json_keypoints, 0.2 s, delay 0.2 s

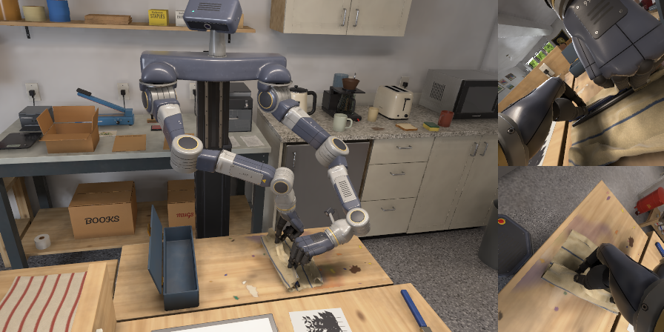R 436 166 42, 3 -41 -91, -6 91 -41, 0, tips 15 39 125, 18 53 126, 7 45 63, -10 43 56, -22 41 51. L 557 172 41, 2 -41 -91, -6 91 -41, 0, tips 15 -41 126, 17 -54 126, 6 -45 63, -10 -43 56, -22 -42 51. Base. Camera 1336 -169 777, -87 21 -44, 21 98 5
{"right": {"points": [432.0, 214.7, 151.9, 436.2, 156.9, 46.4, 435.0, 175.2, 38.2], "thumb": [14.8, 39.3, 125.4], "index": [18.5, 52.6, 126.1], "middle": [6.6, 44.9, 62.8], "ring": [-10.1, 42.9, 56.0], "little": [-21.6, 41.3, 50.8]}, "left": {"points": [554.0, 221.4, 150.6, 556.3, 181.6, 37.0, 557.5, 163.4, 45.2], "thumb": [15.0, -41.4, 125.9], "index": [16.6, -54.3, 126.4], "middle": [6.2, -44.6, 62.9], "ring": [-10.4, -43.1, 56.1], "little": [-22.0, -41.8, 50.9]}, "base": [0.0, 0.0, 0.000]}

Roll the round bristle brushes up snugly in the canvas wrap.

{"right": {"points": [430.7, 225.9, 149.4, 435.2, 163.4, 45.9, 433.4, 191.1, 33.5], "thumb": [15.2, 28.5, 124.4], "index": [14.8, 65.0, 126.0], "middle": [6.6, 43.5, 73.4], "ring": [-10.0, 40.8, 65.3], "little": [-20.9, 39.2, 58.8]}, "left": {"points": [553.4, 231.8, 148.0, 555.3, 196.9, 32.2, 557.2, 168.8, 44.8], "thumb": [14.8, -28.1, 123.7], "index": [14.3, -66.5, 124.6], "middle": [6.2, -44.2, 72.5], "ring": [-10.3, -40.0, 65.3], "little": [-20.5, -39.0, 59.1]}, "base": [0.0, -0.1, 0.000]}
